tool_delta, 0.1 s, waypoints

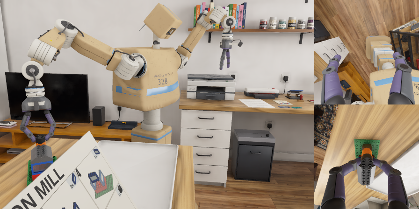R -410 336 852, 6 99 -11, 91 0 41, 25, tips 0 -20 145, 0 21 145. L 383 131 1449, 0 100 0, -50 0 -87, 126, tips 0 75 146, 0 -74 147. Base. Camera 437, 0 24 97, 100 -1 0

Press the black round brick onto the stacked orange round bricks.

R502499505501500501486t500523490i500466483 L499501500500500500500 B500500500
